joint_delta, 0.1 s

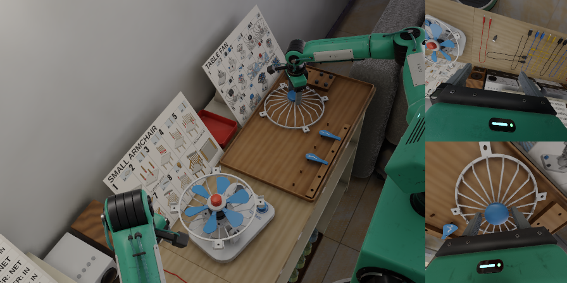R joints 85 73 -100 82 -90 74 -32, 568 -588 81, 0 0 -100, 67 -74 0, 69. L joints 106 56 -75 100 105 -115 49, 537 333 429, 0 0 -100, 0 100 0, 110. Torso joints 604. Base. Camera 140 598 1322, 37 -53 -76, -87 -47 -10

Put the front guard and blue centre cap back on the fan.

R499500500500500500495493 B500500500
